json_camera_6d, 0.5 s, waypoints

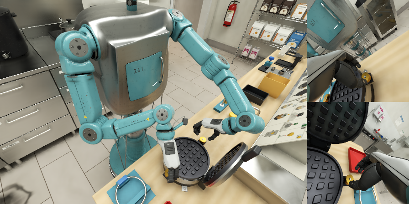R 62 256 581, -3 78 62, 14 62 -77, 40, tips 15 20 125, 21 75 126, 4 75 126. L 234 151 708, -10 71 70, 80 47 -36, 40, tips 15 -20 125, 21 -74 126, 4 -75 125. Base. Camera 1495, 4 -74 -67
{"right": {"position": [0.062, 0.256, 0.581], "rotation": [0.990, -0.067, 0.126, 0.140, 0.621, -0.771], "gripper": 0.040, "thumb": [0.015, 0.020, 0.125], "index": [0.021, 0.075, 0.126], "middle": [0.004, 0.075, 0.126]}, "left": {"position": [0.234, 0.151, 0.708], "rotation": [0.587, -0.528, 0.613, 0.803, 0.472, -0.363], "gripper": 0.040, "thumb": [0.015, -0.020, 0.125], "index": [0.021, -0.074, 0.126], "middle": [0.004, -0.075, 0.125]}, "base": [0.000, 0.000, 0.000]}

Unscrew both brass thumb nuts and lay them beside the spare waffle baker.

{"right": {"position": [0.063, 0.260, 0.584], "rotation": [0.996, -0.021, 0.082, 0.078, 0.617, -0.783], "gripper": 0.042, "thumb": [0.015, 0.018, 0.125], "index": [0.021, 0.076, 0.126], "middle": [0.004, 0.075, 0.126]}, "left": {"position": [0.235, 0.156, 0.710], "rotation": [0.663, -0.487, 0.568, 0.743, 0.516, -0.425], "gripper": 0.042, "thumb": [0.015, -0.018, 0.125], "index": [0.021, -0.075, 0.126], "middle": [0.004, -0.076, 0.125]}, "base": [0.000, 0.000, 0.000]}
